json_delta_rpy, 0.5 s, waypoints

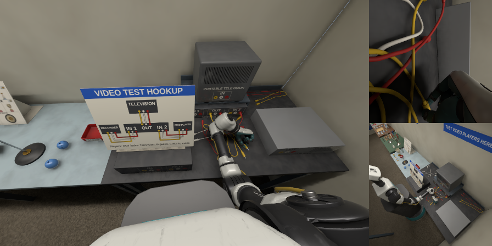R 347 -413 14, -63 -22 -74, 33 -94 0, 0, tips 15 37 124, 16 59 126, 7 44 73, -10 40 64, -21 39 58. Base. Head -9 52. Camera 77 -15 661, 59 -9 -80, -15 -99 0

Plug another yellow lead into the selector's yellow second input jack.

{"arm": {"position": {"x": 1.2, "y": 0.8, "z": 20.2}, "rotation": {"roll": 0.5, "pitch": -0.6, "yaw": 5.9}, "thumb": {"thumb_x": 2.0, "thumb_y": 13.0, "thumb_z": -4.5}, "index": {"index_x": 2.9, "index_y": -14.4, "index_z": -5.5}, "middle": {"middle_x": 0.0, "middle_y": 0.1, "middle_z": -5.7}, "ring": {"ring_x": 0.1, "ring_y": -0.1, "ring_z": -5.6}, "little": {"little_x": 1.2, "little_y": 1.0, "little_z": -4.1}}, "base": {"forward": 0.3, "left": 0.7, "turn_left": 0.0}}
